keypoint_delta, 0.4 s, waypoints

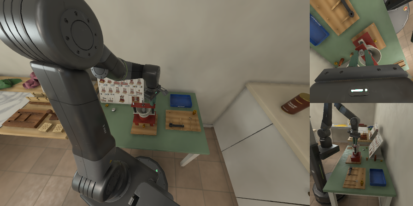R -13 519 432, 0 100 0, -56 0 -83, 19. Base. Head -61 50. Camera 776, 0 77 64, 100 0 0

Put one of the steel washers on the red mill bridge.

R502501503489500484511500516 B500500500
